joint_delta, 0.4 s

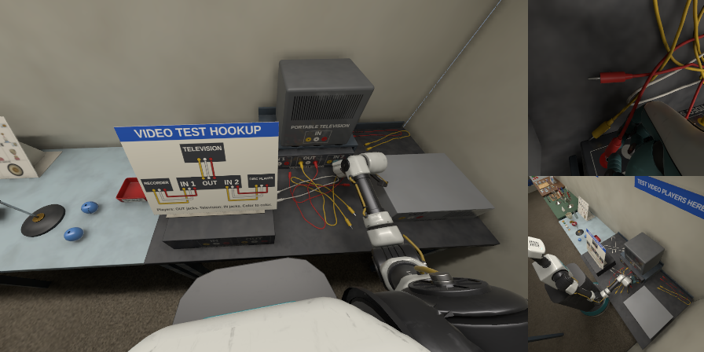R joints 14 30 88 33 -63 -131, 553 -461 44, 80 -44 -41, -4 65 -76, 1, tips 18 35 106, 19 56 108, 7 44 66, -10 42 59, -21 41 53. Torso joints 368. Base. Head -9 52. Camera 77 -16 661, 59 -9 -80, -15 -99 0

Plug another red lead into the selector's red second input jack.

R502500503500495502499t500503499i500497498m500500500r500500500l500499499 B500500500
